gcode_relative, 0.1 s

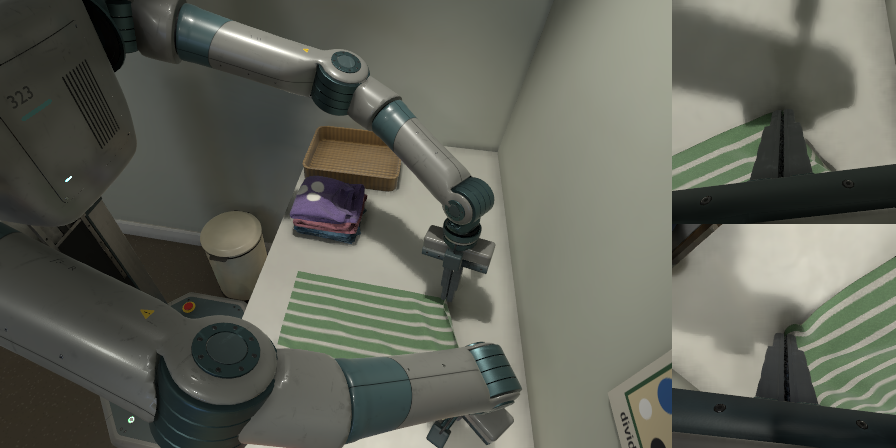R 783 -168 15, 5 14 -99, -74 67 5, 2. L 772 75 31, 7 -11 -99, 95 -29 10, 2. Base. Camera 623 -424 772, -14 66 -74, 98 19 -1

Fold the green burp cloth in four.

T1 G91 G1 X-2.1 Y0.6 Z3.0 A-0.1 B0.0 C0.5 S2.4
T2 G91 G1 X-2.4 Y-1.1 Z3.7 A0.0 B0.0 C0.0 S0.3
